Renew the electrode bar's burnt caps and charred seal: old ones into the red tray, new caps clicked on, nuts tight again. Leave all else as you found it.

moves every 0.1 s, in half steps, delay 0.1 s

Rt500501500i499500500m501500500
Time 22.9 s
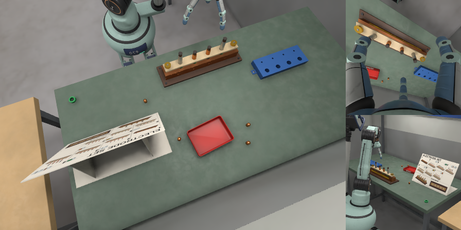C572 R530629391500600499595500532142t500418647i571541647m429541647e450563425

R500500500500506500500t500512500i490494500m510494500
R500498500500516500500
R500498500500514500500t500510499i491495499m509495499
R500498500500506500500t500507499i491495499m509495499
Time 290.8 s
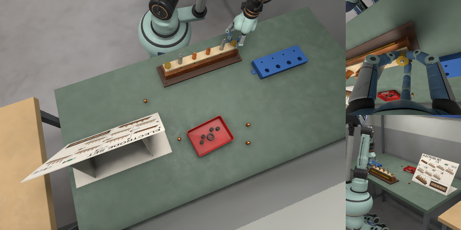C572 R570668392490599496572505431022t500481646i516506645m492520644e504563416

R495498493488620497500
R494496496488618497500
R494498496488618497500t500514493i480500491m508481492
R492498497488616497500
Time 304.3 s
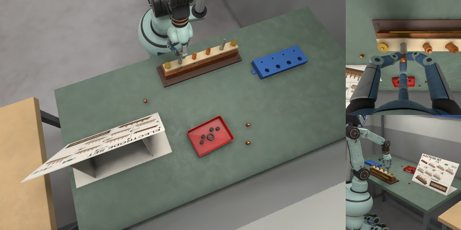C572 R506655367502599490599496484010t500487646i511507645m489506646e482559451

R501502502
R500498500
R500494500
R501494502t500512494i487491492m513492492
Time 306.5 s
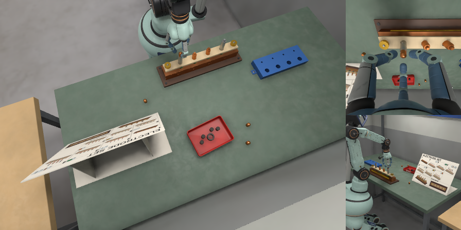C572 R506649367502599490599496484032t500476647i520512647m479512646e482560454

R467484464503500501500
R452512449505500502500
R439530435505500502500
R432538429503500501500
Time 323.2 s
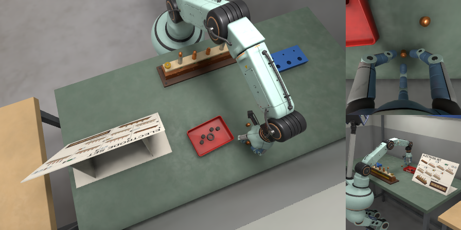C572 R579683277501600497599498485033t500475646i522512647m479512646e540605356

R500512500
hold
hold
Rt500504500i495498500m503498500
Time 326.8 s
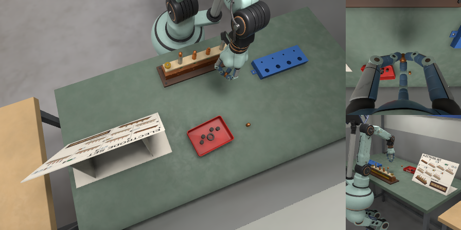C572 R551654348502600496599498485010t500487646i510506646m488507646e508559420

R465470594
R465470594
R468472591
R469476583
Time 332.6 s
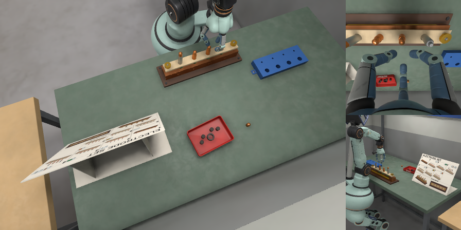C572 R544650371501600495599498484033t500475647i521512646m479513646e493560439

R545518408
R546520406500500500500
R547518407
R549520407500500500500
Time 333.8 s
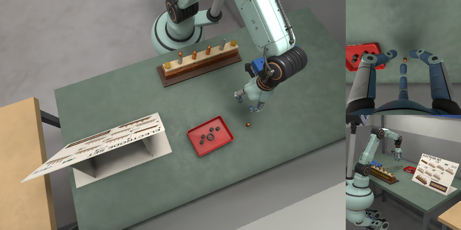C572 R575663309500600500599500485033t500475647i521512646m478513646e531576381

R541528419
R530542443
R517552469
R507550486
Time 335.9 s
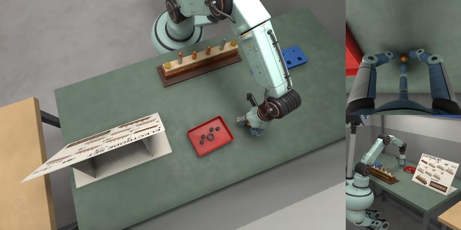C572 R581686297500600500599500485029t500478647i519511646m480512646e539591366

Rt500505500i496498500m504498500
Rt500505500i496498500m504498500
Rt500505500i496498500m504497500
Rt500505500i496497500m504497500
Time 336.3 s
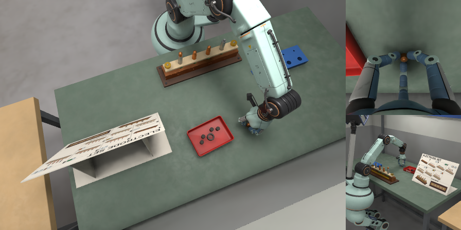C572 R581686297500600500599500485018t500484647i515509646m485509646e539591366

Rt500505500i496497500m504497500
Rt500500499i500499500m504497500
Rt500505497i494496496m506497496
Rt500510494i487493492m512493492
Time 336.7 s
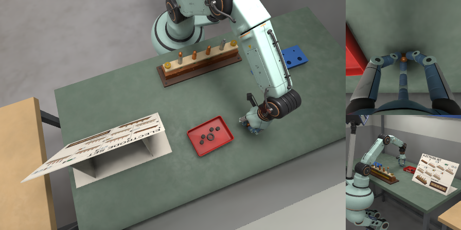C572 R581686297500600500599500485012t500486646i513507647m488507647e539591366

hold
Rm511494494
Rt500509496
hold
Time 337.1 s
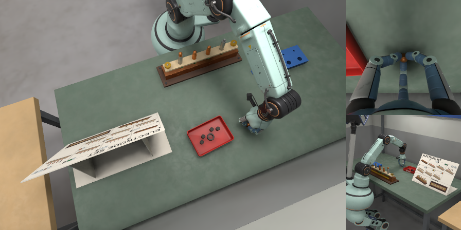C572 R581686297500600500599500485011t500488646i512507646m488507646e539591366

hold
R500482500
R500464504
R495448519
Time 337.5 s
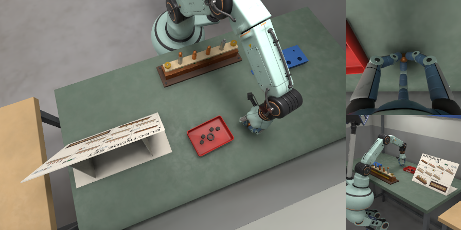C572 R581682297500600500599500485011t500488646i512507646m488507646e539590367

R489438540
R482442564
R475454583t500509496i487493493
R474460590t500511495i485492492m513492492
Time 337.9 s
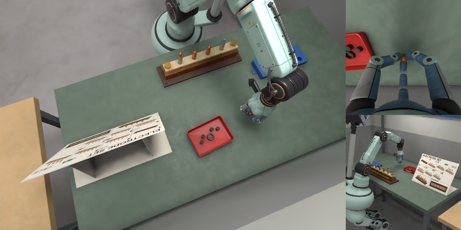C572 R578671307500600499599500484011t500488646i512507646m488507646e535581375

R474460594t500512494i484491490m515491491
R474460594t500513493i483490489m516491490
R475462592
R475462592
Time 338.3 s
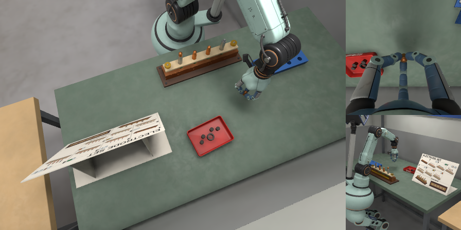C572 R572662328500600499599499485010t500488646i512507646m488507646e526568392

R474460594
R475460592
R475460592
R474462590
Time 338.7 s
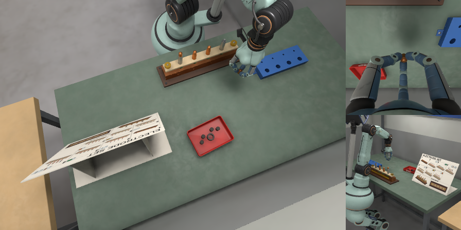C572 R565653350500600499599500485010t500488646i512507646m488507646e511560413

R473462593
R475462592
R475460594
R477464587
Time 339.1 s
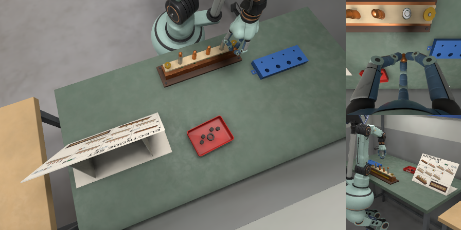C572 R559644371500600498599500484010t500488646i512507646m488507646e496559428

R478472579
R483492562
R488514542
R494530522t500510495i485492492m513492492
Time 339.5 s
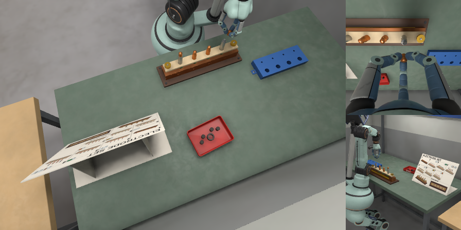C572 R555641383500600499599499484010t500488646i512507646m488507646e486561432

R500536509503500501500t500508496i488494493m511494494
R499534503
R500528500
R500516500
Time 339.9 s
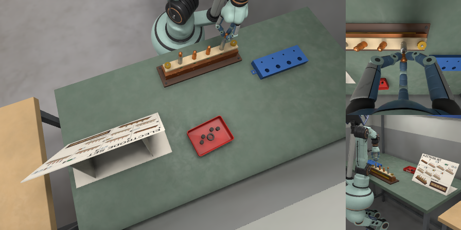C572 R555649386500600500599500484010t500488646i512507646m488507646e485561432

hold
hold
R498502501499500498500
R499502503498500496500
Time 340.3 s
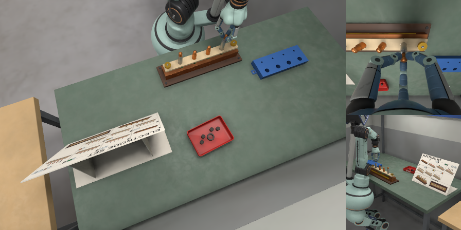C572 R555650386500600500599500485010t500488646i512507646m488507646e486561432

R499504503
R500506500
R500510500
R500514500
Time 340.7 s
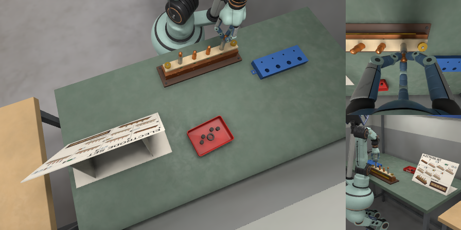C572 R555652386501600499599499485010t500488646i512507646m488507646e485561433

R500512500
R500508500
hold
hold
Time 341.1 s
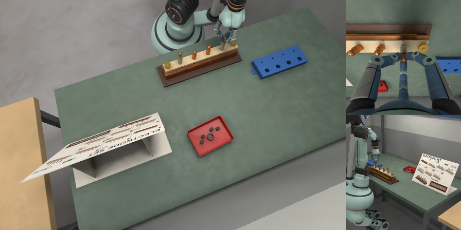C572 R555654386501600499599499485010t500488646i512507646m488507646e486561432

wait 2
R500506500
R500510500
R500510500
R500512500t500510496i486492493m513493493
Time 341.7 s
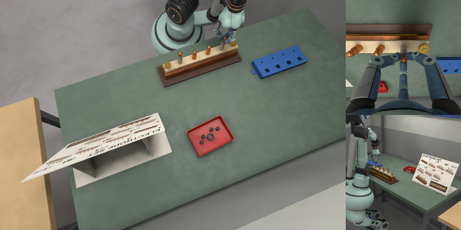C572 R555655386501600499599499485010t500488646i512507646m488507646e486561432

R500514500t500511495i485491492m514492492
R500514500t500512494i483490490m516491490
hold
Rt500512493
R500508500
R500504500
R500498500
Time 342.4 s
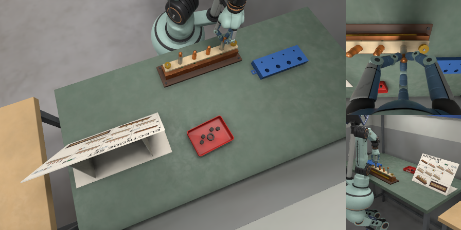C572 R555655386501600499599498485010t500488645i512507645m488507645e486561432

R500494500
Rt500510495i486492492m514492492
Rt500512495i484491491m515491491
Rt500513494i483490490m516491490
hold
Rt500510495i487493493m513493493
Rt500503499i496497498m504497498
Rt500499500i501500500m499500500
Rt500497500i503501500m497501500
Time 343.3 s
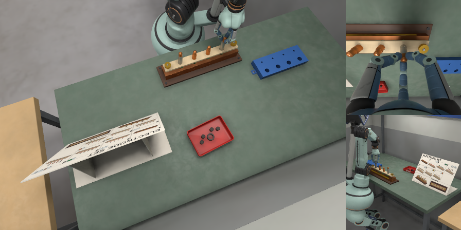C572 R555654386501600499599499485012t500487647i513507647m487507646e486561432

Rt500495499i504502499m496502499
Rt500490500i507505500m493505500
Rt500492500i505503500m495503500
Rm497502501
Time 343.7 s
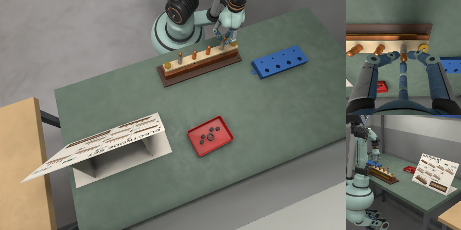C572 R555654386501600499599499485028t500478646i519511646m481511646e486561432

Rt500499500
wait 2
R500484500t500488500i511507500m489506500
R500468500t500476500i521513500m479512500
R497454503t500467500i530517500m471517500
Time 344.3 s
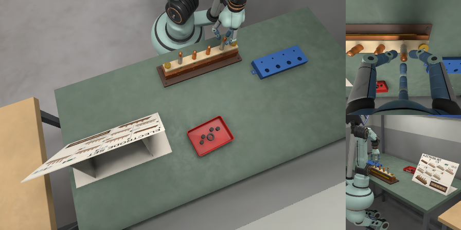C572 R555652386501600499599499484042t500470647i525514646m475514647e485561433

R497444508t500464500i533519500m467519500
R496436515t500466500i533519499m467519499
R494430520t500479500i522513499
R492428521t500489499
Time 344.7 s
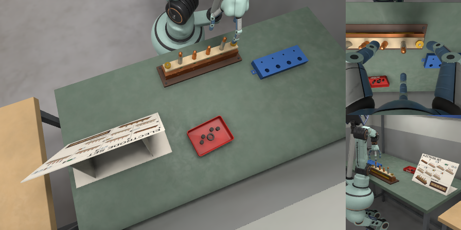C572 R554641388501600499599498484123t500430648i560535648m440534648e480563434

R492434521t500495500
R495448518t500497499
R496466511t500499500
R498482505
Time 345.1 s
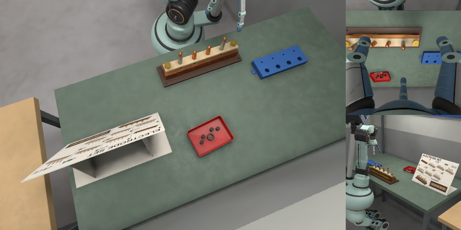C572 R552626392502600499599498484142t500418647i571541646m429541646e473565433

hold
hold
hold
hold
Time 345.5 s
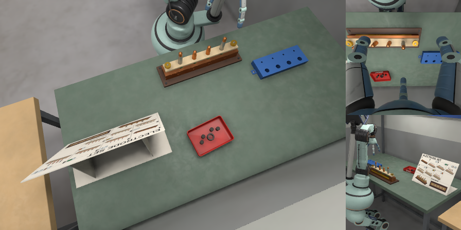C572 R552624393501600499599499484142t500418647i571541646m429541646e473565433

hold
hold
hold
hold
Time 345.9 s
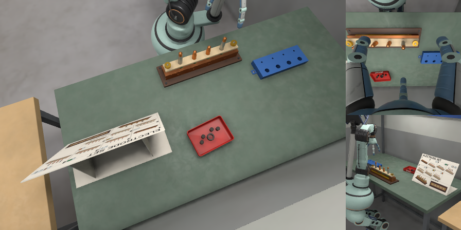C572 R552624393501600499599499484142t500418647i571541646m429541646e473565433

hold
hold
hold
hold
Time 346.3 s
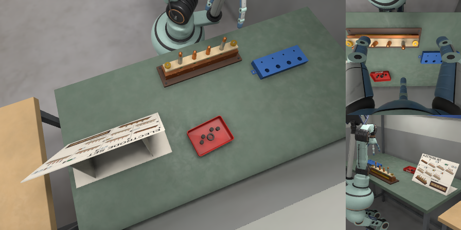C572 R552624393501600499599499484142t500418647i571541646m429541646e473565433

done
